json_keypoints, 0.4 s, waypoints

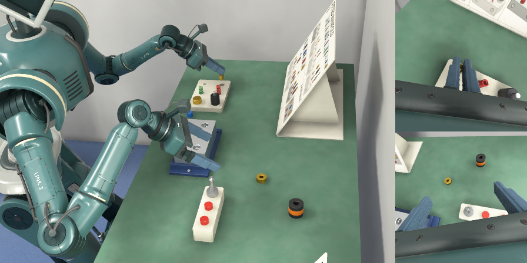R 467 -265 1035, 76 9 -64, 11 -99 0, 110. L 530 306 935, 76 0 -65, 0 -100 0, 7. Base. Camera 460 -1264 1799, -1 82 -58, 100 -4 -8
{"right": {"points": [375.5, -275.1, 1111.7, 460.0, -200.1, 1035.1, 474.4, -329.3, 1034.9]}, "left": {"points": [439.1, 306.0, 1012.9, 530.2, 292.7, 934.8, 530.2, 319.4, 934.8]}, "base": [0.0, 0.0, 0.000]}

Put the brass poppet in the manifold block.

{"left": {"points": [428.1, 264.9, 1067.9, 517.7, 244.5, 990.1, 520.0, 264.4, 990.0]}}
